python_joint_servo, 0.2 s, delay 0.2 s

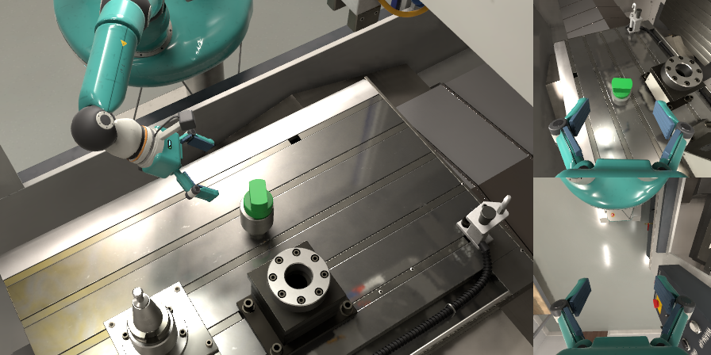R joints -49 29 53 -14 113 45, 371 18 365, 0 0 -100, 0 100 0, 96. L joints 53 29 48 -61 96 -81, 174 750 226, -69 32 -65, 42 91 0, 96. Torso joints 530. Camera 438 1344 1203, -29 -46 -84, -85 52 1
right.servo_j([-0.854, 0.512, 0.923, -0.246, 1.964, 0.789])
right.gripper.move(0.096)
left.servo_j([0.934, 0.499, 0.836, -1.061, 1.678, -1.412])
left.gripper.move(0.096)
torso.move(0.530)

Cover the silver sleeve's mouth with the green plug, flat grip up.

finish()
